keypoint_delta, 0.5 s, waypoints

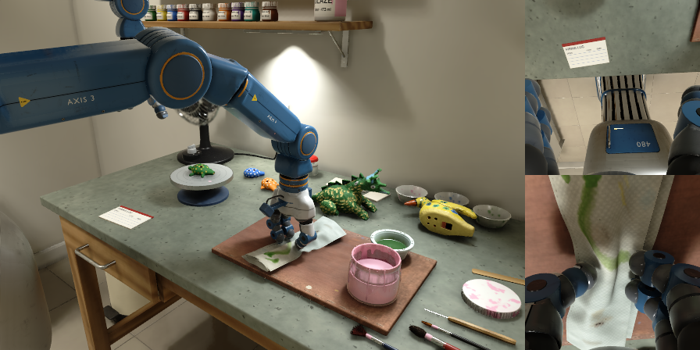R 60 449 765, 0 100 0, -64 -1 77, 25, tips 0 -24 116, 15 23 117, -15 23 117. L -279 193 915, 0 100 0, 78 0 -63, 115, tips 0 72 116, 15 -71 117, -15 -71 117. Camera 491, 0 37 93, 100 1 0

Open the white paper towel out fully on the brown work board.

R497496504514498483493501507t500492500i500508500m500508500 L500500500
